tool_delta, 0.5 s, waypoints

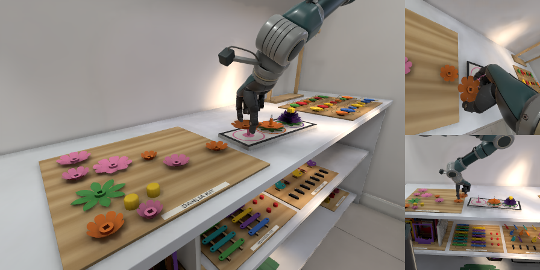R 114 167 533, 1 100 0, -20 0 98, 41, tips 15 9 124, 15 86 125, 6 44 69, -10 41 61, -21 40 55. Base. Camera 261, -1 35 94, 100 2 0

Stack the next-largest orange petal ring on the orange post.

R358635501500498500485t500504500i500496500m500500500r500500500l500500500 B500500500
